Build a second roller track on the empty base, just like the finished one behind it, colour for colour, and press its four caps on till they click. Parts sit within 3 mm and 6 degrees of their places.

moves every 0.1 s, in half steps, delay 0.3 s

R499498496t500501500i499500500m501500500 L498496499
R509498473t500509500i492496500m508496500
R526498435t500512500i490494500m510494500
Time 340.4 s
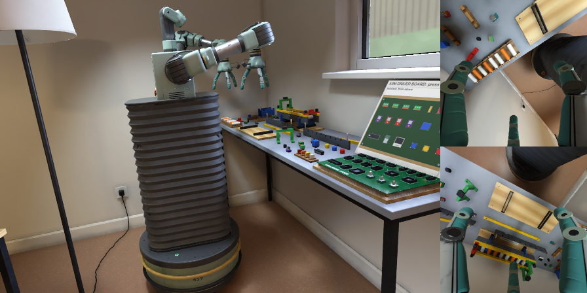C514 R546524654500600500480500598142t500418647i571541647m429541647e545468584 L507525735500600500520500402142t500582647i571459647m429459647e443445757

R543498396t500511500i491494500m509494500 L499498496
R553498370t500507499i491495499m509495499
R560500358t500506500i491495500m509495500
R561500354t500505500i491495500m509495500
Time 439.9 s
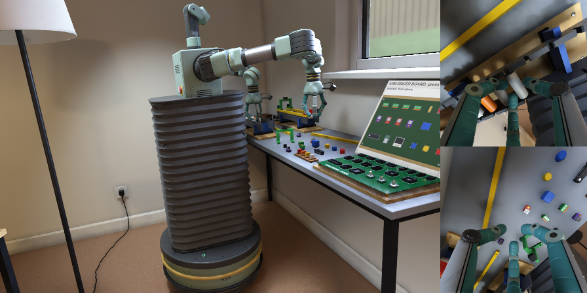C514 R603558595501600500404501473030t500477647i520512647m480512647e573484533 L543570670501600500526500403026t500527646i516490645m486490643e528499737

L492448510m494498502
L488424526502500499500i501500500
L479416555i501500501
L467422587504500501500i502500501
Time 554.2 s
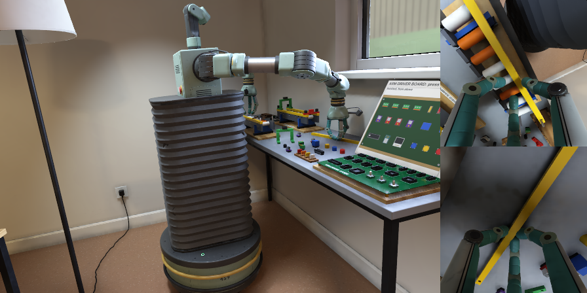C514 R627587588501600500410501456012t500482646i509508644m491508644e577501545 L535559678494600496405493471033t500524647i521488647m478488647e521494746

R496472501 L483488655503470497500
R495446503 L483492655505470497500
R490422509 L481494656506470498500
R475404523501502498500 L481498656504470499500
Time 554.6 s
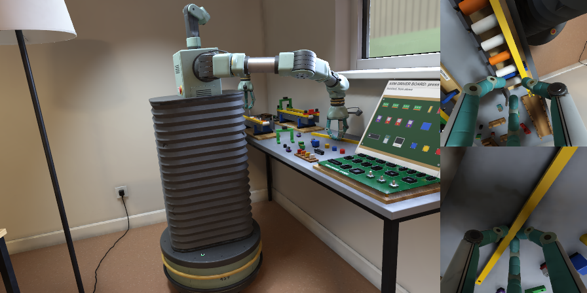C514 R627587589501600500410501456012t500482646i509508644m491508644e577501545 L533554701495600496409494459033t500524647i521488647m479488647e500489760

R455394543 L483502655504470499500
R436396564502504499500 L483506655503470497500
R420406581500506500500 L483508655505470497500
R411422592500506500500 L483512655505470497500
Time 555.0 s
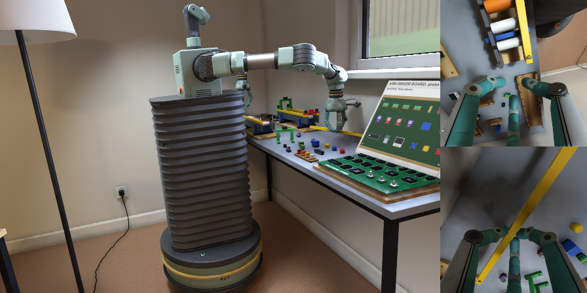C514 R625576591502600501410502456012t500482646i509508644m491508644e576495544 L531554724497600497417496445033t500524647i521488647m479488647e478490766

R404436600499508498500 L483518655503470497500
R402448605501506498500 L483526654504470499500
R398458606501508498500 L482534650503470497500
R396466608 L484548643504472499500
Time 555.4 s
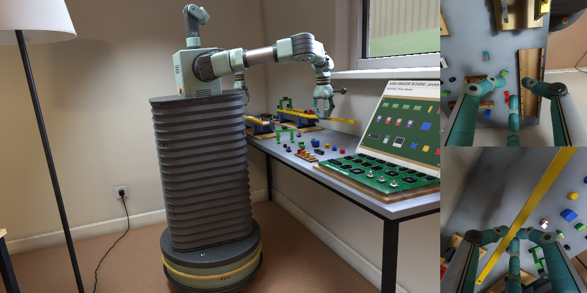C514 R614562603502600501409502459012t500482646i509508644m491508644e576486544 L529556748499600498426498432033t500524647i521488647m479488647e463492768

R396472608502508499500 L486566634503476497500
R394478609502508499500e512486586 L487582609504480499500
R395482611501508498500 L491592575503486497500
R395484611501506498500 L493580543
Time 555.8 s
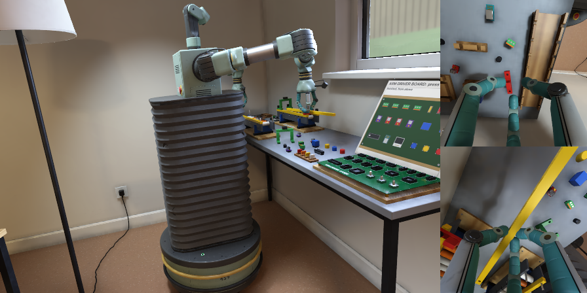C514 R599556619504600501407504462012t500482646i509508644m491508644e578482551 L527562771500600499438499422033t500524647i521488647m479488647e457494768

R395486611501506498500 L495552520
R394488609501506498500 L498524507502498499500
R394492609501508498500 L498506499502498499500
R392496609
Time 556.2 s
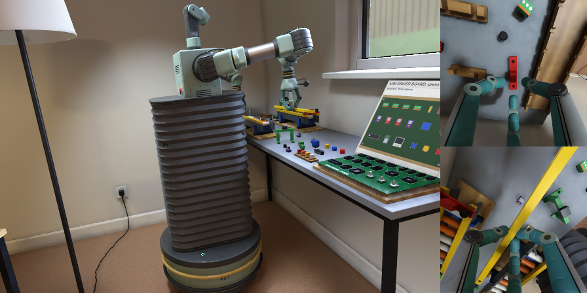C514 R584554637505600501406505466012t500482646i509508644m491508644e579480565 L526575783500600500443500418033t500524647i521488647m479488647e458497768

R395498611504506499500
R395500611504506499500
R396502608 L499496498
R405510595502504499500
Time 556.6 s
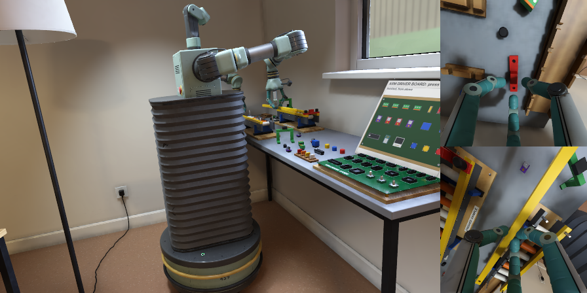C514 R568553653507600501405507469012t500482646i509508644m491508644e579479583 L525577784501600500444501417033t500524647i521488647m479488647e459497768

R425520576
R449522551
R472516526
hold
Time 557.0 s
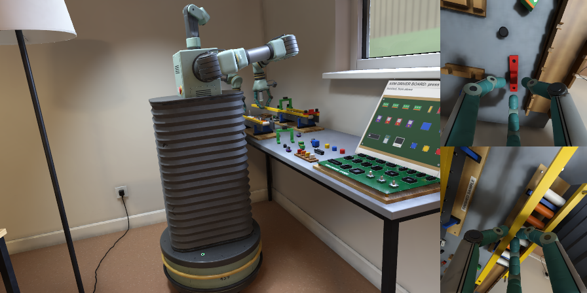C514 R553554670507600502404507472012t500482646i509508644m491508644e575481602 L525577784501600500444501417033t500524647i521488647m479488647e459497768

hold
hold
hold
hold
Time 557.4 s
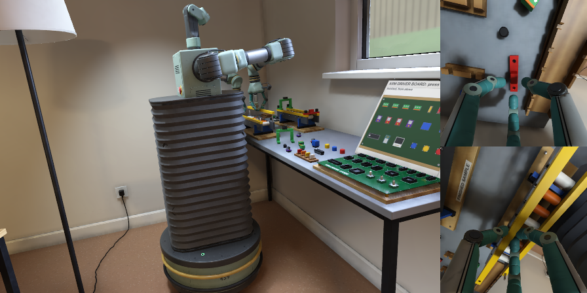C514 R549556675507600502404507472012t500482646i509508644m491508644e572484610 L525577784501600500444501417033t500524647i521488647m479488647e459497768

hold
R499498496 L499496496
L498496494
hold
R499498496499500498500
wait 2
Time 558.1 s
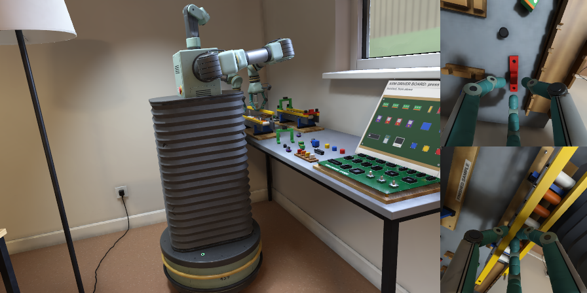C514 R548557675507600502404507472012t500482646i509508644m491508644e572484610 L525577783501600500444501417033t500524647i521488647m479488647e459497768

hold
R499502498501502502500 L499508496i501500500
R499508498 L499522496500502500500
R499512498 L499534496
R499512498 L499540496
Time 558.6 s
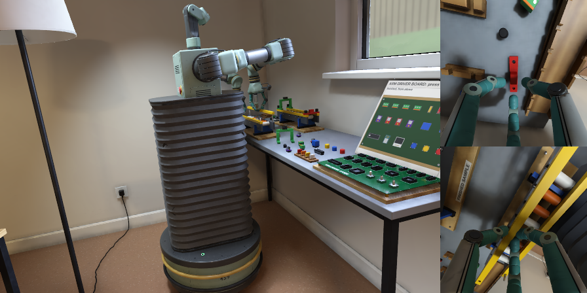C514 R548557675508600502404508472012t500482646i509508644m491508644e572484610 L525577783501600500444501417033t500524647i521488647m479488647e459497768

R498510499 L499530496
R498508499
R499506498
R501504498
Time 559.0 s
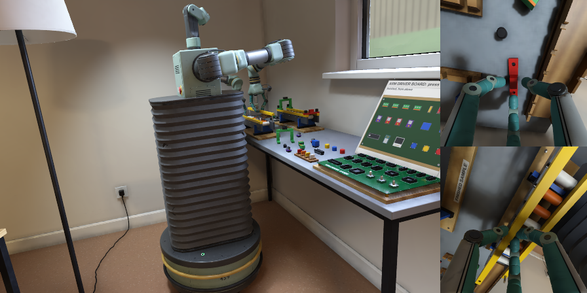C514 R549558675507600502404507473012t500482646i509508644m491508644e572485610 L526582783500600500444500417033t500524647i521488647m479488647e460499768

R501504498
R501504498
R499504496
R497504497
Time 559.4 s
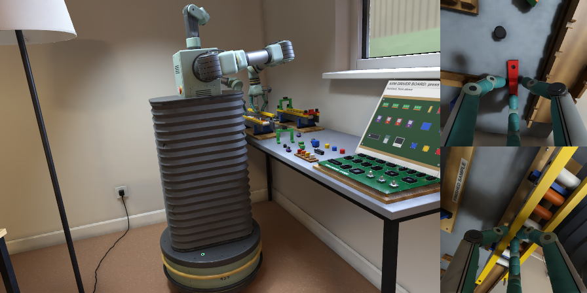C514 R549560675507600502404507473012t500482646i509508644m491508644e572486610 L526584783500600500444501417033t500524647i521488647m479488647e461499768

hold
hold
hold
hold
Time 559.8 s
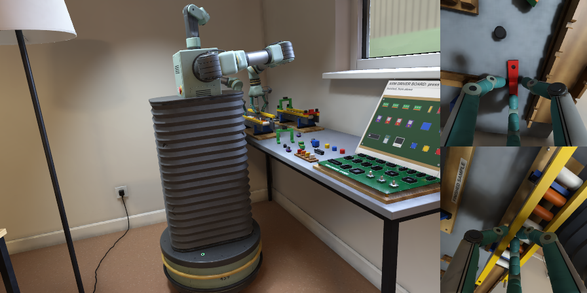C514 R549561675507600502404507473012t500482646i509508644m491508644e572487610 L526584783501600500444501417033t500524647i521488647m479488647e461499768

R498504499
R498510499
R499518498
R499520496
R499522496
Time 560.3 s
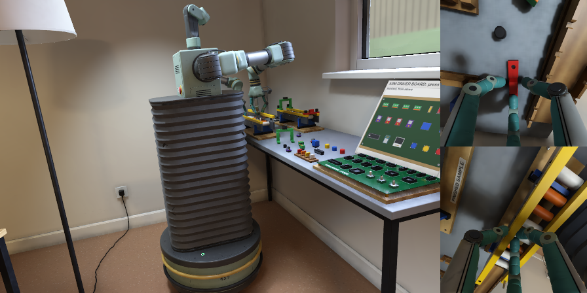C514 R549562675507600502404507473012t500482646i509508644m491508644e572487610 L526584783501600500444501417033t500524647i521488647m479488647e461499768

R499520498
R498514499
hold
hold
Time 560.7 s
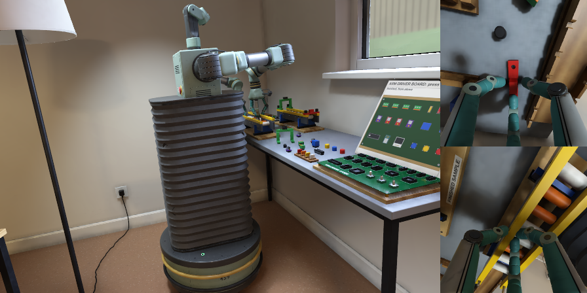C514 R549565674507600502404507473012t500482646i509508644m491508644e572490610 L526584783501600500444501417033t500524647i521488647m479488647e461499768

hold
hold
Rt500507498i497496498m503496498 Lt500491500i495503500m505503500
Rt500502499i503499500m497499500 Lt500490500
Rt500496500i510503502m491503502 Lt500495500i495503500m505503500
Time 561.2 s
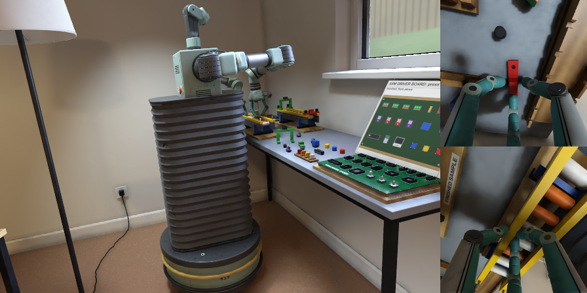C514 R549567675507600502404507473012t500482646i509508644m491508644e572491611 L526584783501600500444501417033t500524647i521488647m479488647e461499768

Rt500494501i511504503m489504503 Lt500497500i495503500m506503500
Ri511504503m489504503 Li498501499m502502499
Ri505503501m494503501 Lt500494498i493504497m507504497
R499490496i504502501 Lt500490496i489506494m510506494
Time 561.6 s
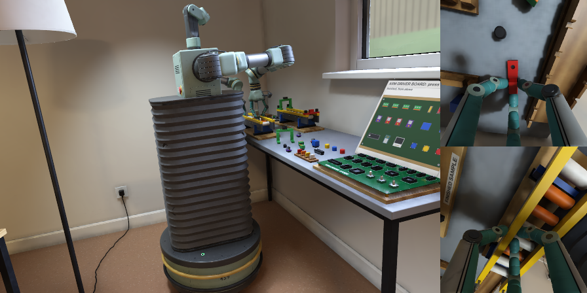C514 R549567675507600502404507473020t500479646i514509645m486509645e572491611 L526584783501600500444501417020t500516647i517491647m484490647e461499768

R499474496 Lt500493497i492505496m508504496
R503454481500496500500 L499486496m506504496
R508440452500492500500i499500500 L499470496m506504497
R515438417500484500500m501500500 L500446492500496500500
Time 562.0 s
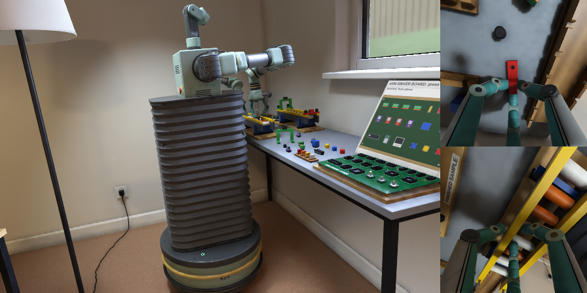C514 R549566675507600502404507473032t500476647i521512647m479512646e572491611 L526584783501600500444501417013t500513646i514492646m487492646e461499768

R523446384498478501500 L500424484500492500500m506503497
R528456364497470503500 L505406464500486500500
R531468351497464503500 L508394438500482500500
R532476347497460503500 L514396412500478500500
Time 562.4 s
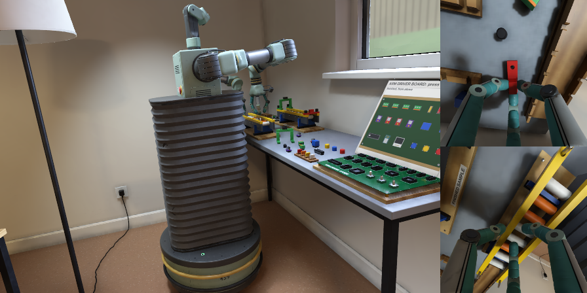C514 R550558668507600502405507468033t500476647i521512647m479513646e574485605 L526580783501600500444501417014t500513646i514491646m487492646e460498768

R533484344497458503500 L516406390500472500500
R533488344496458501500 L521420375500466500500t500493497i493506496m507504497
R533490344497458503500 L524432363500462500500i492506496
R533492344497458503500 L524444357500458500500
